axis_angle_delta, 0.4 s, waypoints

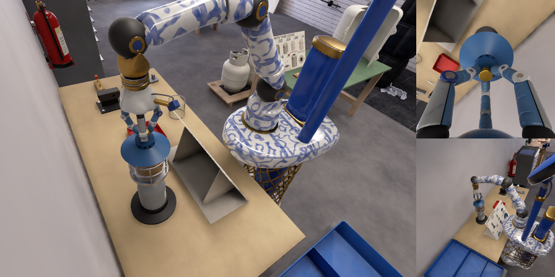R 558 99 399, -1 -1 -100, 94 35 -1, 22, tips 0 -19 147, 17 10 147, -16 9 146. Base. Camera 616 558 839, -35 -61 -71, -91 40 10

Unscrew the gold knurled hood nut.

position: 0.0 0.0 0.0; rotation: 0.00 0.00 1.00 10.5; gripper: 0.7; thumb: 0.0 0.6 -0.2; index: -0.7 -0.4 -0.3; middle: 0.6 -0.3 -0.3
base: 0.0 0.0 0.0
